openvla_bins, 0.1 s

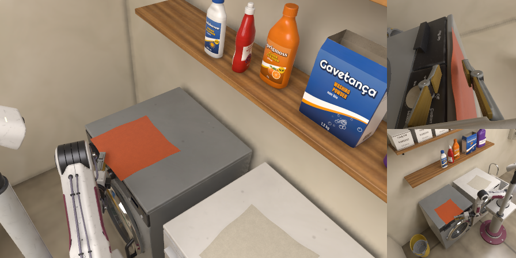R -403 139 1449, -9 -57 81, 11 -82 -56, 45. Camera 1117, 4 -72 -69

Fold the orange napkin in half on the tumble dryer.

128 126 126 128 128 128 80
